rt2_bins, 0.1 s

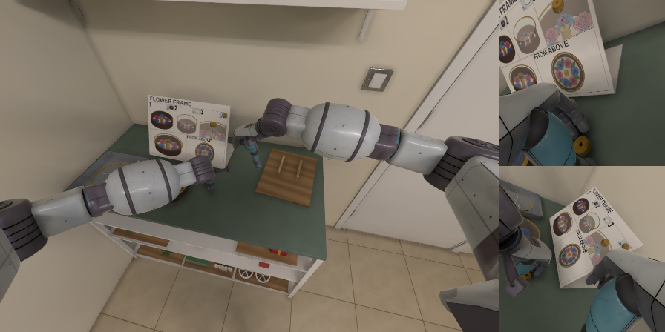R 677 -87 189, 0 0 -100, 85 52 0, 85, tips 21 -14 152, 22 128 153, 8 54 93. L 693 86 21, 0 0 -100, -97 -24 0, 42, tips 21 -27 153, 33 -89 154, 9 -89 154. Base. Head -9 48. Camera 127 -12 733, 67 -11 -74, -16 -99 0

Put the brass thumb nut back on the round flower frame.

0 128 128 128 128 128 128 73 128 128 128 128 128 128 128 128 128 128 128 128 128 128 128 196 128 125 128 128 131 128 128 131 128 128 128 128 128 128
